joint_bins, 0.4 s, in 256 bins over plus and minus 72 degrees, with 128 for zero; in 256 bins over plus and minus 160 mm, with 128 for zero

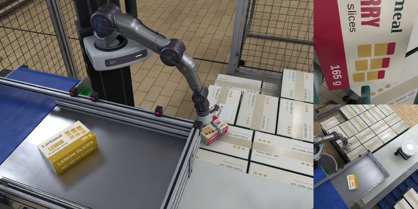R joints -47 105 51 13 63, 362 323 443, 13 14 -98, 96 -28 9, 119, tips 0 -72 122, 63 36 121, -62 36 121. Torso joints 515. Camera 1161 -248 1480, -70 28 -66, 41 91 -4

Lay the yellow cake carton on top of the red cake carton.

128 113 149 122 128 255 128 128 128 128 128 128 128 128 128 128
